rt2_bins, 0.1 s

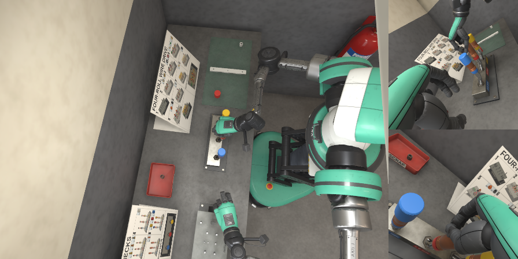R 464 17 168, 3 0 -100, 100 0 3, 0, tips 22 52 118, 17 55 123, 6 56 123, -10 43 56, -22 42 51. L 419 305 207, 14 -38 -91, -32 86 -41, 37, tips 15 -21 124, 24 -73 125, 6 -73 125, -10 -41 66, -21 -40 59. Base. Camera 493 336 1281, 8 -28 -96, -99 -13 -5

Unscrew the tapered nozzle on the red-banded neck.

0 129 130 128 128 128 128 255 128 129 128 128 128 128 128 128 128 128 128 128 128 128 128 128 128 128 128 128 128 156 128 128 128 128 128 128 128 128 128 128 128 128 128 128 128 128 128 128
